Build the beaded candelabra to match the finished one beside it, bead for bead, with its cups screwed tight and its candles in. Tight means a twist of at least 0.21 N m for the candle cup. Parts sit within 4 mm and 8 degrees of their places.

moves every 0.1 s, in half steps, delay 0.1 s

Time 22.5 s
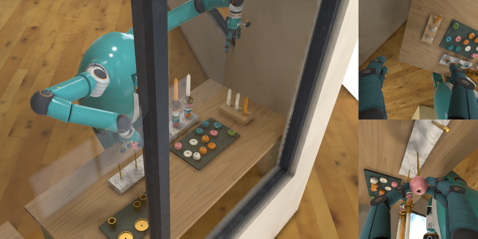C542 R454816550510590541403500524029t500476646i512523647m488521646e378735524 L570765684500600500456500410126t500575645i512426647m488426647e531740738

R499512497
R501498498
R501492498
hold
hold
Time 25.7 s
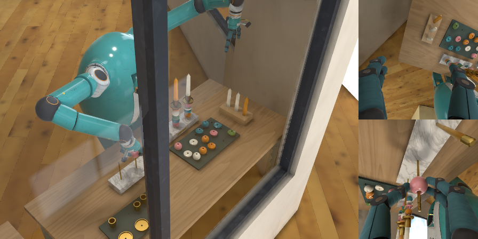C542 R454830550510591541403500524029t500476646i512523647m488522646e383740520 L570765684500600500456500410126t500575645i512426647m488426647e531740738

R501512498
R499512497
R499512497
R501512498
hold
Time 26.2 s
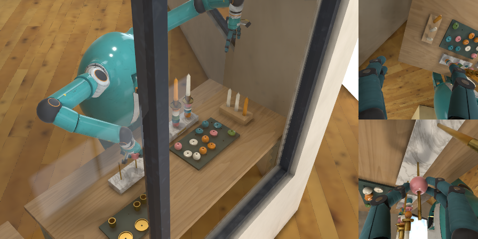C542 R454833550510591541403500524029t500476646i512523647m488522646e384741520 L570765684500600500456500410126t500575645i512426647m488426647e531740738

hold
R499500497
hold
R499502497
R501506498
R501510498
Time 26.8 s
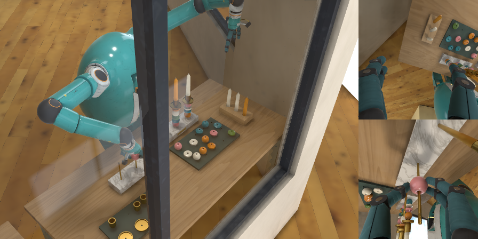C542 R454833550510591541403500524029t500476646i512523647m488522646e384741519 L570765684500600500456500410126t500575645i512426647m488426647e531740738

R500512500
R500512500
R501512498
R501512498
R500512500
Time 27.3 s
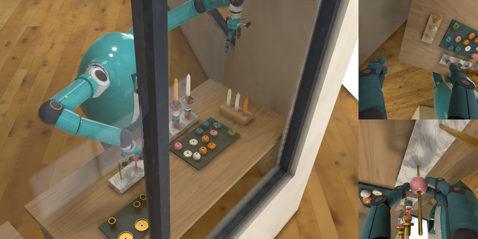C542 R454836550510591541403500524029t500476646i512523647m488522646e385743519 L570765684500600500456500410126t500575645i512426647m488426647e531740738

R500510500
R499510497
R499512497
R500512500
R500512500
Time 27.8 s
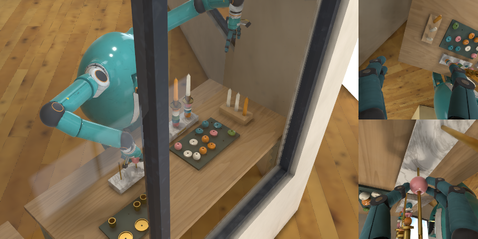C542 R454839550510591541403500524029t500476646i512523647m488522646e386744518 L570765684500600500456500410126t500575645i512426647m488426647e531740738

R501510498
R501510498
R500512500
R500512500
R501510498
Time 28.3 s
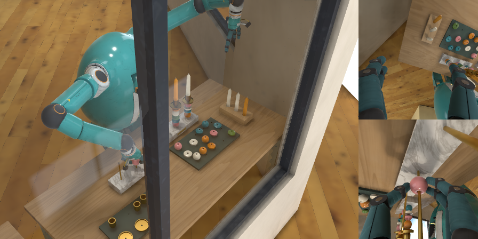C542 R454843550510591541403500524029t500476646i512523647m488522646e388746517 L570765684500600500456500410126t500575645i512426647m488426647e531740738

R501510498
R500512500
R500512500
R501510498
R501510498
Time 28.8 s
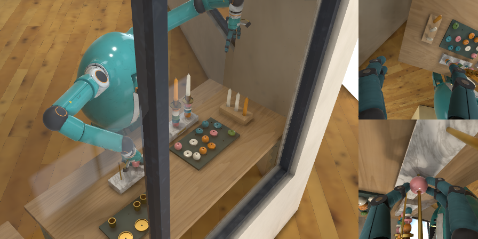C542 R454846551510591541403500524029t500476646i512523647m488522646e389748516 L570765684500600500456500410126t500575645i512426647m488426647e531740738

R500512500
R498512499
R499510497
R501508498
R500506500
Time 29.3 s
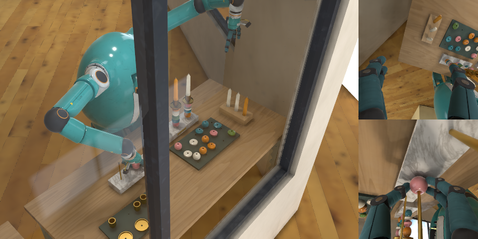C542 R454849550510591541403500524029t500476646i512523647m488522646e390749516 L570765684500600500456500410126t500575645i512426647m488426647e531740738

hold
hold
Rt500508498i500492498m500495499
Rt500504499i500497499m500498499
Rt500499500i500501500m500501500
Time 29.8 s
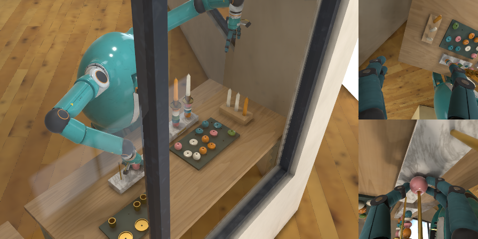C542 R454849550510591541403500524029t500476646i512523647m488522646e390750516 L570765684500600500456500410126t500575645i512426647m488426647e531740738

Rt500498500i500502500m500502500
Rt500497500i500503500m500503500
Rt500496500i500504500m500504500
Rt500494500i500506500m500507500
Rt500496500m500505500
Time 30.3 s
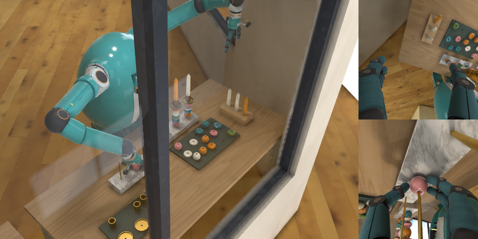C542 R454849550510591541403500524037t500472646i512527647m488526647e390750516 L570765684500600500456500410126t500575645i512426647m488426647e531740738

Ri500502499
hold
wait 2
R500492500
R501482498
R503468499
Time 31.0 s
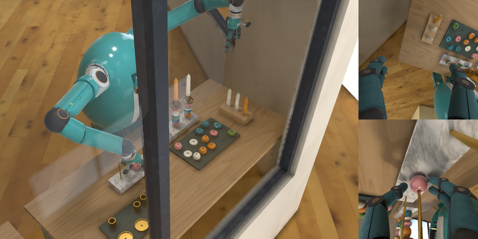C542 R454848550510591541403500524044t500469646i512530646m488530647e390749516 L570765684500600500456500410126t500575645i512426647m488426647e531740738

R502456501
R499442502
R497434501
R497430501
R497430501
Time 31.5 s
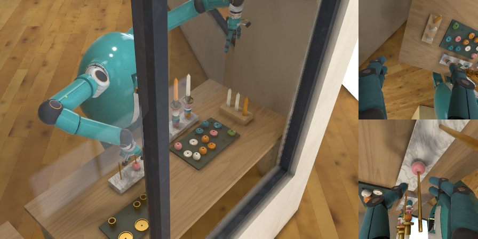C542 R454833550510591541403500524044t500469646i512530646m488530647e385742519 L570765684500600500456500410126t500575645i512426647m488426647e531740738

R497432501
R499434502
R504438501
R511442504
R525458513500502500500
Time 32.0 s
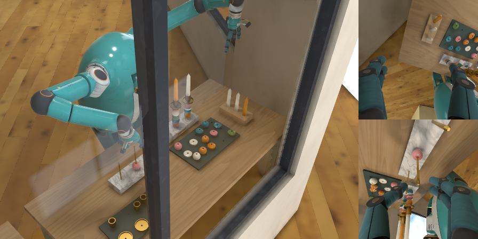C542 R454815551510591541403500524044t500469646i512530646m488530647e378735524 L570765684500600500456500410126t500575645i512426647m488426647e531740738

R538476519500504500500
R554492522502506501500
R565504526502508501500
R570510530501508498500
R569510532499508497500
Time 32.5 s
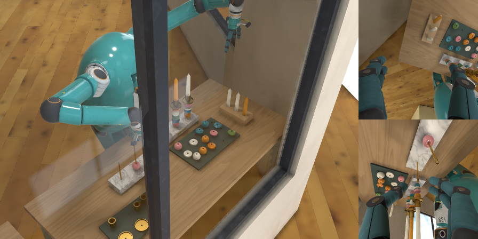C542 R467811557512591541404500529044t500469646i512530646m488530647e387740519 L570765684500600500456500410126t500575645i512426647m488426647e531740738

R567510533500508500500e575530479
R571512534500508500500
R571512532500508500500
R572508531499508497500
R570512530499508497500
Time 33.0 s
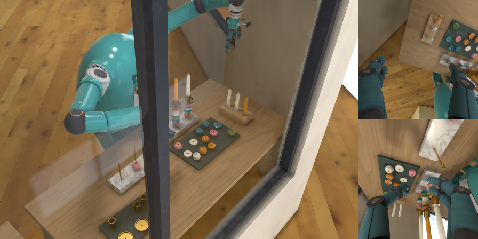C542 R487814566515591540407500536044t500469646i512530646m488530647e408749513 L570765684500600500456500410126t500575645i512426647m488426647e531740738

R569512532500508500500
R566512537500506500500e575518510
R560514541500506500500
R554514546501506498500
R547522554500506500500
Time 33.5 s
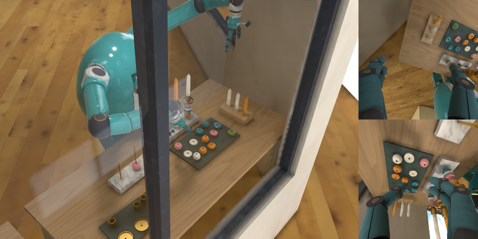C542 R505817576517591539409500542044t500469646i512530646m488530647e429755515 L570765684500600500456500410126t500575645i512426647m488426647e531739739

R543518559499506497500
R542520563501506498500
R538522563500504500500e564514528
R535522565500504500500
R536520567501506498500
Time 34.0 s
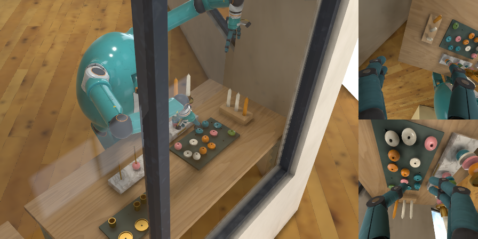C542 R517823592519591538411500546044t500469646i512530646m488530647e448761521 L570765684500600500456500410126t500575645i512426647m488426647e531740738

R538518568
R539518566500504500500
R537518565500506500500
R535518565e553508550
R536518563500504500500
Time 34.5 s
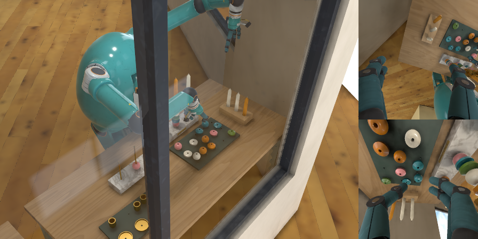C542 R527829611521591537413500550044t500469646i512530646m488530647e465766532 L570765684500600500456500410126t500575645i512426647m488426647e531740738

R534518562500506500500
R531524559
R528528549499504497500
R521534539
R513540523
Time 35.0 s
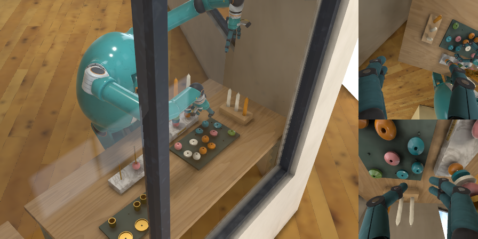C542 R536835627523591536415500553044t500469646i512530646m488530647e477770547 L570765684500600500456500410126t500575645i512426647m488426647e531740738

R507544511
R503540503
R501534503
R501524498
R500514500
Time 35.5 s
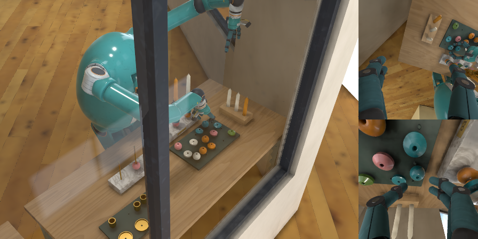C542 R538846629523591535415500553044t500469646i512530646m488530647e478777551 L570765684500600500456500410126t500575645i512426647m488426647e531740738

R500508500
hold
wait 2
R502502501
R502508501
R500516500502502501500
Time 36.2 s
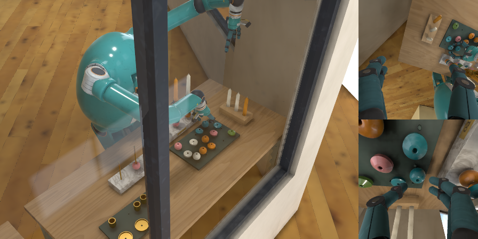C542 R538847629523591535415501553044t500469646i512530646m488530647e478778552 L570765684500600500456500410126t500575645i512426647m488426647e531740738

R500522500
R503522499
R503520499
R501516498
R499512497
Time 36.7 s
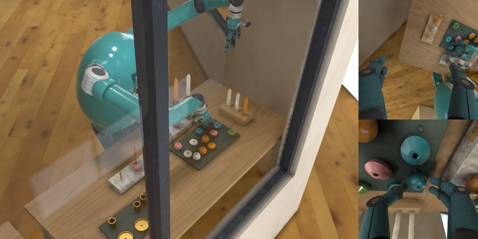C542 R538853629523590536416500554044t500469646i512530646m488530647e478782552 L570765684500600500456500410126t500575645i512426647m488426647e531740738

hold
R500502500
hold
hold
Rt500505500i500496500m500496500
Rt500506500i500495500m500495500
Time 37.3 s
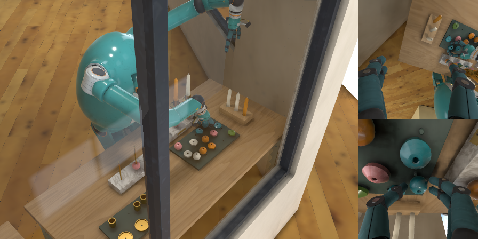C542 R538854629523590536416500554044t500469646i512530646m488530647e478783552 L570765684500600500456500410126t500575645i512426647m488426647e531740738

Rm500495500
Rt500506500i500495500m500495500
Rt500506500i500495500m500495500
Rt500501500i500495500m500495500
Ri500501500m500495500
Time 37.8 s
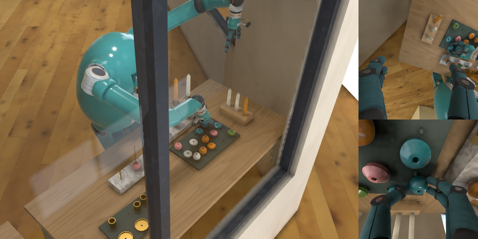C542 R538854629523590536416500554031t500476646i512525647m488523647e478783552 L570765684500600500456500410126t500575645i512426647m488426647e531740738

Rt500505498i500498499m500499499
Rt500510497i500496499m500498499
Rt500512496i500493498m500496498
Rt500508498i500494499
hold
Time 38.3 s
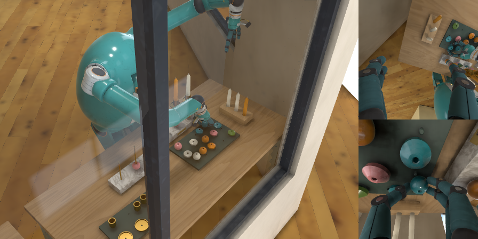C542 R538854629523590536416500554029t500478645i512525647m488523647e478783552 L570765684500600500456500410126t500575645i512426647m488426647e531740738

R499496502i500493498
R499490502
R500480500t500508498e505482497
R500472500m500495499
R498464499
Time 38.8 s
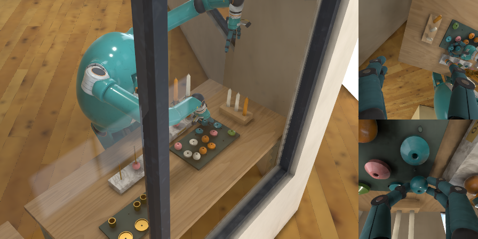C542 R538851629523590536416500554029t500477646i512525647m488522646e478781552 L570765684500600500456500410126t500575645i512426647m488426647e531740738

R499458497
R496460492i500493498
R491462484499498502500t500509497i500492498m500494498
R480464470t500510497m500493498
R470468458500496500500
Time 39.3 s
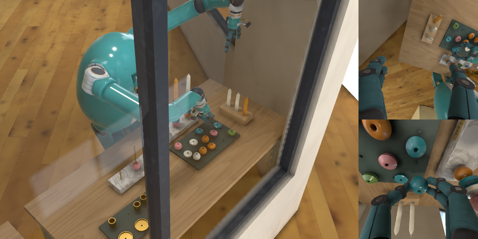C542 R536841626522591536415500553029t500477646i512525647m488522646e478775549 L570765684500600500456500410126t500575645i512426647m488426647e531740738

R463470447500494500500
R460472442502492501500
R458474442502492501500
R458474442499492502500e453474452
R458474442499492502500
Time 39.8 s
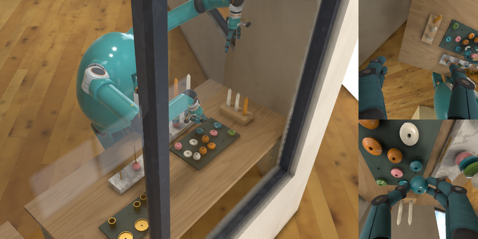C542 R526833611521590538412500548029t500478646i512525647m488522646e467769535 L570765684500600500456500410126t500575645i512426647m488426647e531740738

R458474442500494500500
R460476442500494500500
R463472441499492502500
R461472440499492502500
R460472442500492500500e439472469
